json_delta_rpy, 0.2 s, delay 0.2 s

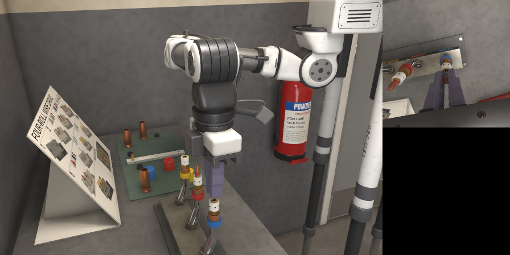R 525 406 187, 0 0 -100, -37 93 0, 8. Base. Camera 534 868 494, 5 -92 -38, -100 -5 -3

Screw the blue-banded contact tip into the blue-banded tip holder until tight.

{"arm": {"position": {"x": 0.0, "y": 0.0, "z": -2.2}, "grip": 0.05}}
